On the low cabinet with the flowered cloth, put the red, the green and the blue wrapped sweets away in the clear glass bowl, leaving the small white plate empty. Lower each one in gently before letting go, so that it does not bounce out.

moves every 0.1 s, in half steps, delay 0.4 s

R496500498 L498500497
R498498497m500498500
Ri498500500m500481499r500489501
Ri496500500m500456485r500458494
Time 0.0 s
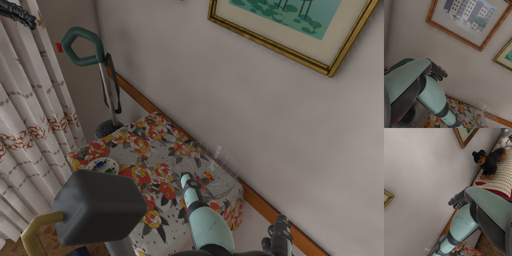C545 R515558278515546588592526471096t515488623i521606624m504606625r487607622e485580176 L397561385580550466460502408096t515512623i521394624m504394625r487393622e333618385

Ri495500500m502446462r502437467
Rm502460457r503451448
Ri498500500m502484470r502480459
Rr501497480
Rm500499494r500499493
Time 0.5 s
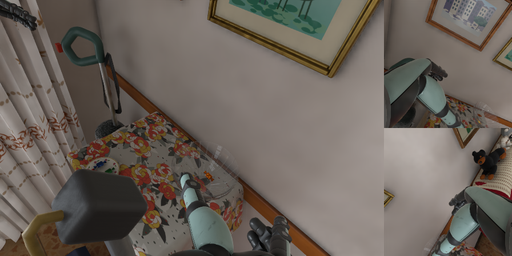C545 R515558278515546588592526471080t515488623i517606624m504560608r488561612e485580176 L397561385580550466460501408096t515512623i521394624m504394625r487393622e333618385

Ri499500500m500500496r500500495
R486510508500498500500t500503501i500496501m500500497
R467528527499494498500t500507502i500493502
R451544547497486495500t500510501i500491501
R442556557493476493500t500511500i500490500
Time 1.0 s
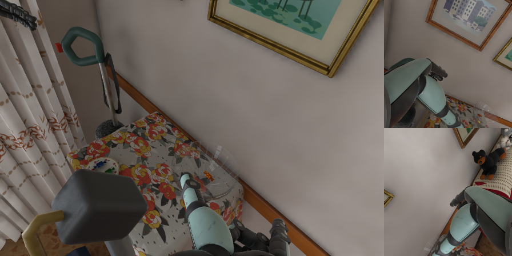C545 R515558279515546588592526471072t515488623i515605624m506544575r490540567e485580176 L397561385580550466460501408096t515512623i521394624m504394625r487393622e333618385

R439560561490468492500t500510500i500490500
R437562562489466490500t500510500i500490500
R436562561491466489500t500510500i500490500
R437562562491466489500t500511500i500489500
R437560562491464489500t500510500i500490500
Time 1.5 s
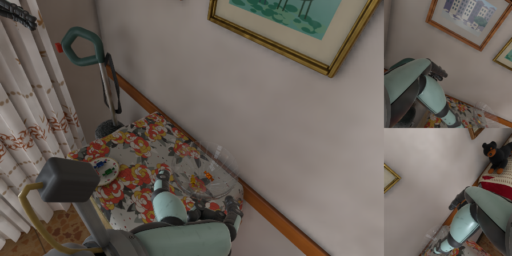C545 R503570291503550587597520485051t515502624i515591625m506544575r490540566e488583181 L397561385580550466460501408096t515512623i521394624m504394625r487393622e333618385

R437562562489464490500t500510500i500489500
R439564561489466490500t500509500i500489500
R439566561489466490500t500509500i500495500
R441568560489466490500t500503500i500496500
R441572560489466490500t500504500
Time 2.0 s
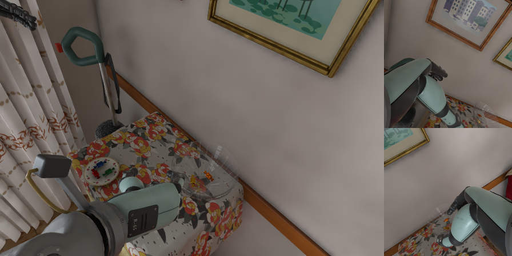C545 R484590309480559578598510517025t515519625i515573626m506544574r490540566e492592193 L397561385580550466460502408096t515512623i521394624m504394625r487393622e333618385

R442572557491466489500t500503499i500495499r500500499
R445574555491466489500t500508498i501491498m500500498r500500497e500538561
R447576554491466489500t500502500i500498500m500500499r500500499
R447578554489466490500t499499501i499503501m500500501r500500501
R448580553489466490500i499505501m500500501
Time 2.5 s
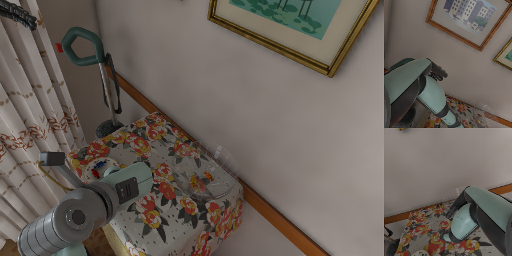C545 R469609325464569563589503546013t515527624i516565625m506544574r490540566e494603209 L397561385580550466460501408096t515512623i521394624m504394625r487393622e333618385

R448584553489466490500
R452580548492470491500
R457574541493476493500
R465562531497484495500
R473548524498492497500
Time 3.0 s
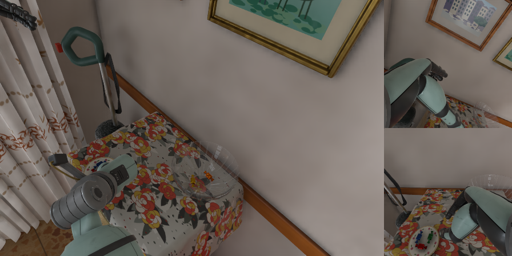C545 R456629337455577545572502569013t515527625i515566626m506544574r490540566e492612223 L397561385580550466460501408096t515512623i521394624m504394625r487393622e334618385

R482530513499496498500
R490512504
hold
hold
hold
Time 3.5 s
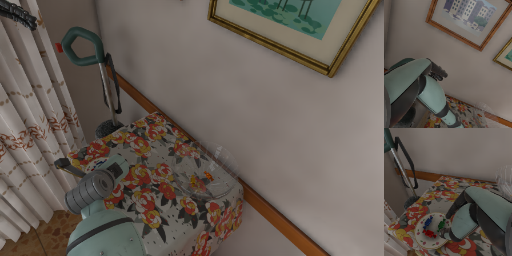C545 R448644345453581536562502578013t515527625i515566626m506544574r490540566e489619232 L397561385580550466460501408096t515512623i521394624m504394625r487393622e333618385

hold
R496496498
hold
R496496498
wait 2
R493500500
R477512509
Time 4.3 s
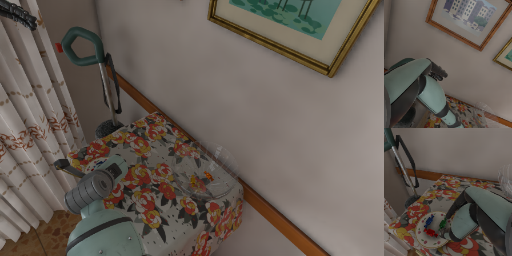C545 R448644345453581536562502578013t515527625i515566626m506544574r490540566e489619233 L397561385580550466460501408096t515512623i521394624m504394625r487393622e334618385

R462524521
R458530524
R462532519
R474530511
R485524507500500500500
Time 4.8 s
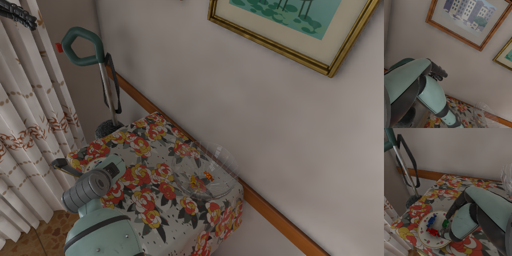C545 R444646348453581536562502578013t515527625i515566626m506544574r490540566e487621236 L397561385580550466460502408096t515512623i521394624m504394625r487393622e334618385

R490520504
R494516501
R498510504
R501506506
R502504503
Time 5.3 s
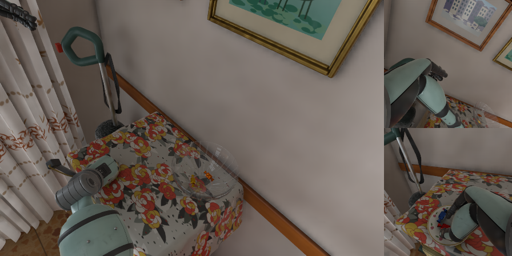C545 R438654351453581535562502579013t515527625i515566626m506544574r490540566e483626240 L397561385580550466460502408096t515512623i521394624m504394625r487393622e334618385

R500504500
hold
hold
hold
R496500498t500506500i500496500
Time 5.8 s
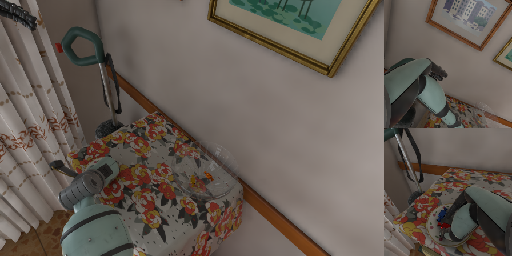C545 R439656352453581535562502579013t515527625i515566626m506544574r490540566e483627241 L397561385580550466460501408096t515512623i521394624m504394625r487393622e333618385

R496502498t500507500i500495500
Rt500507500i500494500
Rt500506500i500494500
Rt501501499i501494500
R499500498t501506498i501496498
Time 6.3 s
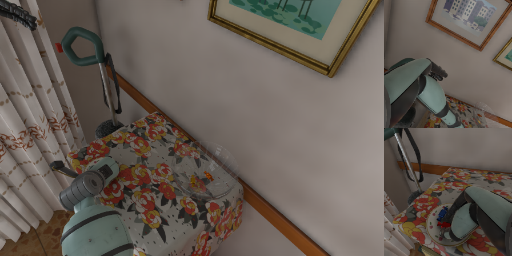C545 R438657352453581535562502579007t515531625i515564626m506544574r490540566e482627241 L397561385580550466460501408096t515512623i521394624m504394625r487393622e333618385

Rt501511497i501492497m500500498r500500498
Rt501515496i501490496m500500497r500500497
Rm500500497r500500497
Rm500500497r500500497
Rt501512496i502489496m500500497r500500497
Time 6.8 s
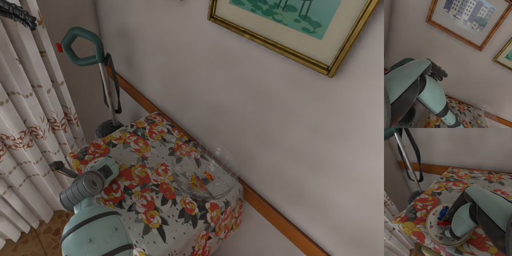C545 R439657352453581535562502579003t515534625i516560625m506544573r490540565e482627241 L397561385580550466460501408096t515512623i521394624m504394625r487393622e333618385

Rm500500497r500500497
R499496498
R501486497m500500497r500501497
R503470498t500510497i501491497m500500497
R508446497498500497500t500507498i501494498m500500497r500501498
R515424498496500493500t500505499i500495499r500501499
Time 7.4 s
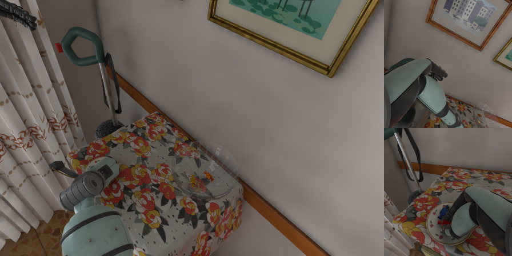C545 R439657352453581535562502579003t515534625i516560625m506544568r490540560e482627241 L397561385580549466460501408096t515512623i521394624m504394625r487393622e334618385

R524410497492500484500i501495499m500501500r500501501
R536406497488500472500t501506498i501494498m500500501
R546410495486500466500t501508498i501493498
R558420495485500465500t501506498i501494498
R573438492484502463500
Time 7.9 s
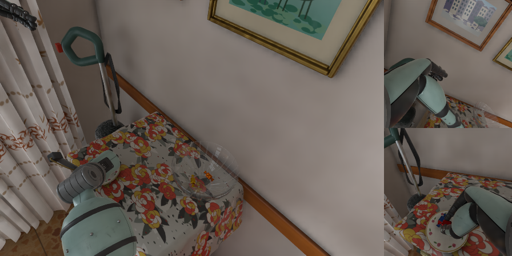C545 R443642352458584533562500578004t515534625i515561626m506544565r490542557e487618244 L397561385580549466460501408096t515512623i521394624m504394625r487393622e334618385

R582454492485502465500m500500501
R588470490485502465500r500499501
R592480490483502466500
R592490490483502466500
R592496490485502465500
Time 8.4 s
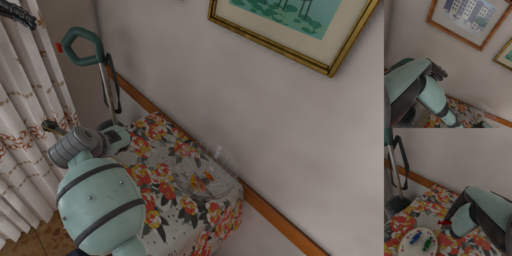C545 R459625351484596523562491578003t515534624i516561625m506544566r490542558e492597249 L397561385580549466460502408096t515512623i521394624m504394625r487393622e333618385

R592500490484500463500t501507498i501493498
R592500490484500463500t501508498i501492498m500500499r500501499
R592502490485502465500t501509497i501491497m500500498r500501498
R592506490487502463500t501510497i501490497m500501498r500501498
R588518490486502466500t501511497i501489497m500501498r500501498
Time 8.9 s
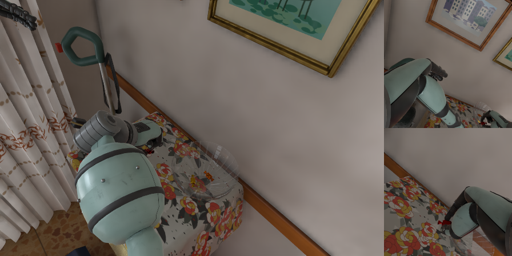C545 R485622348516598509559483579003t515534624i516561625m507544566r490541559e494588246 L397561385580549466460501408096t515512623i521394624m504394625r487393622e333618385

R582526492489500471500
R566530492493500481500i502488496m500500499
R545528493495500489500t501510497i501490497m500500499r500500499
R523516495t501509497i501492497
Rt501505499i501495499m500500501r500499500
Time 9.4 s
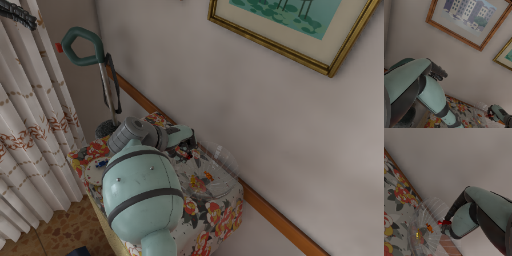C545 R511624346546589496553476581003t515535624i515560625m507545564r490543557e495586245 L397561385580549466460502408096t515512623i521394624m504394625r487393622e333618385

R496498498m500499502r500499502
Rm500499503
Rr500499502
hold
R505516497
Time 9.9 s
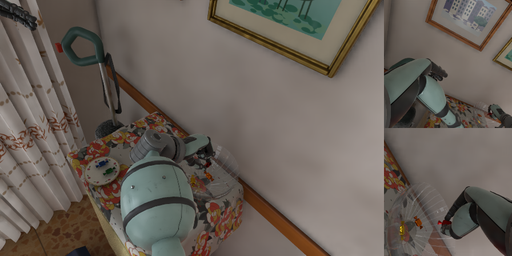C545 R520629345552585494551475582004t515534625i516561626m507545564r490543556e495588244 L397561385580550466460501408096t515512623i521394624m504394625r487393622e333618385

R516546495502500499500
R524568492502502499500
R524568492
R517556494
R510542496
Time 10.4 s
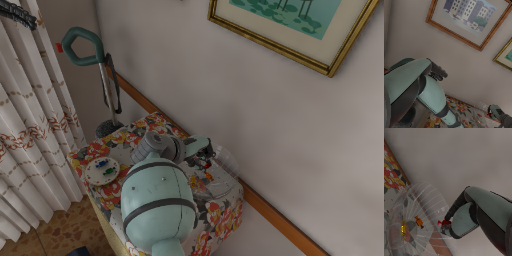C545 R522635345552585494551474582004t515534625i516561626m507544566r490541558e495590244 L397561385580549466460502408096t515512623i521394624m504394625r487393622e333618385

R505530497
R502522496
R500512496
hold
hold
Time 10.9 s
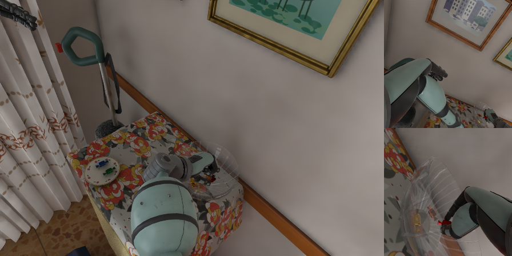C545 R527648345552585494552474581004t515534625i516561626m507544566r490541558e494596243 L397561385580549466460501408096t515512623i521394624m504394625r487393622e334618385

hold
R499500498t500503499i500497499
R499504498t501500500i500499500
Rt500499500i500501500
hold
Rt500499500i500501500
Rt500499500i500501500
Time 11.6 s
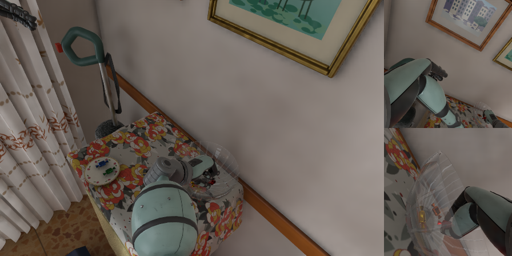C545 R527649344552585494552474581004t515534625i516561626m507544566r490541558e494598243 L397561385580549466460502408096t515512623i521394624m504394625r487393622e333618385

Rt500495500i500505500
Rt500494500m500500502r500499504
Ri499504499r500499505
Rt500498499i499501499m500500502r500499505
R496496498m500500502r500500504
